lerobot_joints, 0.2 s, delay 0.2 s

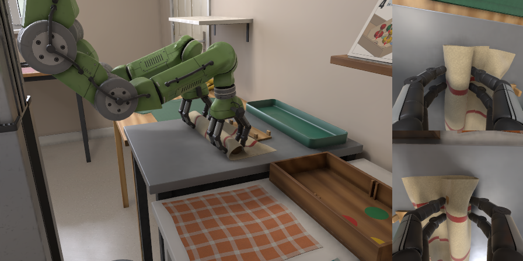R joints -12 -15 48 75 136 124 -37, 482 -119 23, 12 1 -99, -99 -9 -12, 42, tips 18 -29 147, 18 29 147, -18 30 147, -18 -30 147. L joints -14 -9 28 93 128 134 -31, 462 113 23, 12 1 -99, 99 8 12, 41, tips 18 28 147, 18 -29 147, -18 -29 147, -18 30 147. Torso joints 758. Base. Camera 106 -950 414, 29 89 -36, 95 -32 -2
{"right_j1.pos": -11.6, "right_j2.pos": -15.5, "right_j3.pos": 47.9, "right_j4.pos": 74.5, "right_j5.pos": 135.6, "right_j6.pos": 124.4, "right_j7.pos": -37.3, "right_grip.pos": 33, "right_thumb_x.pos": 18.4, "right_thumb_y.pos": -29.0, "right_thumb_z.pos": 147.1, "right_index_x.pos": 18.4, "right_index_y.pos": 29.0, "right_index_z.pos": 147.0, "right_middle_x.pos": -18.4, "right_middle_y.pos": 29.6, "right_middle_z.pos": 146.8, "right_ring_x.pos": -18.4, "right_ring_y.pos": -30.0, "right_ring_z.pos": 147.1, "left_j1.pos": -13.9, "left_j2.pos": -8.6, "left_j3.pos": 28.0, "left_j4.pos": 92.9, "left_j5.pos": 128.2, "left_j6.pos": 133.7, "left_j7.pos": -31.4, "left_grip.pos": 33, "left_thumb_x.pos": 18.3, "left_thumb_y.pos": 28.2, "left_thumb_z.pos": 147.2, "left_index_x.pos": 18.4, "left_index_y.pos": -29.2, "left_index_z.pos": 146.9, "left_middle_x.pos": -18.4, "left_middle_y.pos": -29.4, "left_middle_z.pos": 146.9, "left_ring_x.pos": -18.4, "left_ring_y.pos": 29.6, "left_ring_z.pos": 146.7, "t1.pos": 757.7, "forward.pos": 0.0, "left.pos": 0.0, "turn_left.pos": 0.0}

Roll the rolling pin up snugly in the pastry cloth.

{"right_j1.pos": -11.6, "right_j2.pos": -15.5, "right_j3.pos": 47.9, "right_j4.pos": 74.6, "right_j5.pos": 135.6, "right_j6.pos": 124.4, "right_j7.pos": -37.3, "right_grip.pos": 16, "right_thumb_x.pos": 18.4, "right_thumb_y.pos": -22.2, "right_thumb_z.pos": 146.8, "right_index_x.pos": 18.4, "right_index_y.pos": 22.6, "right_index_z.pos": 146.6, "right_middle_x.pos": -18.4, "right_middle_y.pos": 21.9, "right_middle_z.pos": 146.4, "right_ring_x.pos": -18.4, "right_ring_y.pos": -20.8, "right_ring_z.pos": 146.7, "left_j1.pos": -13.9, "left_j2.pos": -8.6, "left_j3.pos": 28.0, "left_j4.pos": 92.9, "left_j5.pos": 128.2, "left_j6.pos": 133.7, "left_j7.pos": -31.4, "left_grip.pos": 16, "left_thumb_x.pos": 18.3, "left_thumb_y.pos": 20.7, "left_thumb_z.pos": 147.0, "left_index_x.pos": 18.4, "left_index_y.pos": -22.8, "left_index_z.pos": 147.0, "left_middle_x.pos": -18.4, "left_middle_y.pos": -21.8, "left_middle_z.pos": 147.0, "left_ring_x.pos": -18.4, "left_ring_y.pos": 21.5, "left_ring_z.pos": 146.7, "t1.pos": 757.6, "forward.pos": 0.0, "left.pos": -0.1, "turn_left.pos": 0.0}
